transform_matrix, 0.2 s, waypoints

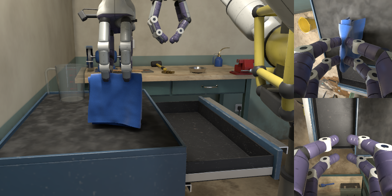R 500 -200 1217, -4 13 -99, 95 32 0, 20, tips 29 -23 234, 29 23 235, -29 23 235, -29 -23 234. L 616 197 1117, -7 34 -94, 17 -92 -35, 4, tips 29 15 232, 29 -14 232, -29 -16 232, -29 13 231. Camera 405 945 1242, 16 -96 -24, -99 -16 0
right matrix: -0.316 0.948 -0.040 0.500 0.939 0.318 0.134 -0.200 0.139 0.005 -0.990 1.217; gripper: 0.020; thumb: 0.029 -0.023 0.234; index: 0.029 0.023 0.235; middle: -0.029 0.023 0.235; ring: -0.029 -0.023 0.234
left matrix: 0.983 0.170 -0.069 0.616 0.184 -0.922 0.342 0.197 -0.006 -0.349 -0.937 1.117; gripper: 0.004; thumb: 0.029 0.015 0.232; index: 0.029 -0.014 0.232; middle: -0.029 -0.016 0.232; ring: -0.029 0.013 0.231

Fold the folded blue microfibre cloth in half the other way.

right matrix: -0.315 0.948 -0.038 0.500 0.939 0.317 0.134 -0.201 0.139 0.007 -0.990 1.217; thumb: 0.030 -0.023 0.235; ring: -0.029 -0.024 0.235
left matrix: 0.983 0.166 -0.078 0.610 0.184 -0.899 0.398 0.225 -0.004 -0.405 -0.914 1.139; gripper: 0.000; thumb: 0.029 -0.006 0.221; index: 0.029 0.020 0.213; middle: -0.029 0.020 0.214; ring: -0.029 -0.020 0.214
